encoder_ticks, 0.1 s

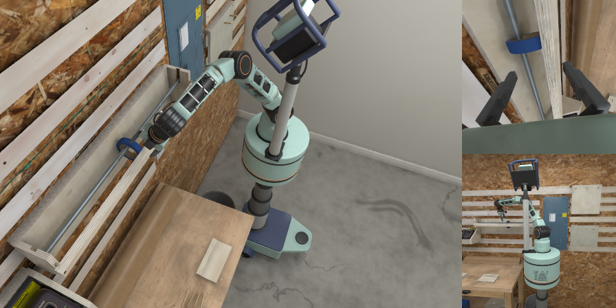R joints -41 34 43 69 -58 78 -5, 417 561 699, 58 3 -82, -82 0 -58, 77. Torso joints 479. Camera -110 1159 1642, 18 -59 -79, -93 -36 5
1584,2439,2532,2830,1393,2941,1985,77,479

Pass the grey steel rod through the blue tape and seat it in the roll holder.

1558,2410,2541,2848,1408,2971,2013,80,480
